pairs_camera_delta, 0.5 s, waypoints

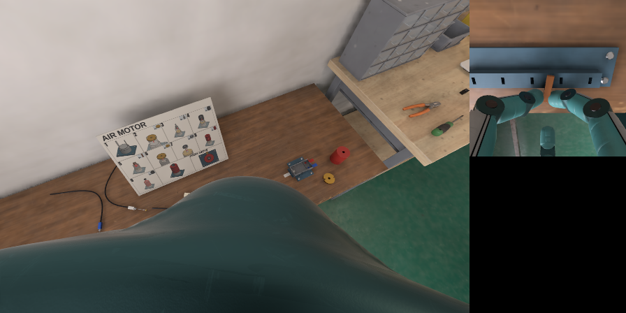R -446 487 664, 1 44 90, 100 8 -4, 30, tips 0 -14 152, 8 5 153, -39 23 153. Base. Camera 840, 0 -44 -90

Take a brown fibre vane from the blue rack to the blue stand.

position x=-1 y=-8 z=-11 rotation rx=-1.3 ry=+0.6 rz=+0.8 grip=-15 thumb thumb_x=+0 thumb_y=+3 thumb_z=+0 index index_x=-4 index_y=-2 index_z=-2 middle middle_x=+0 middle_y=+0 middle_z=+0 | base forward=+0 left=+0 turn_left=+0.0
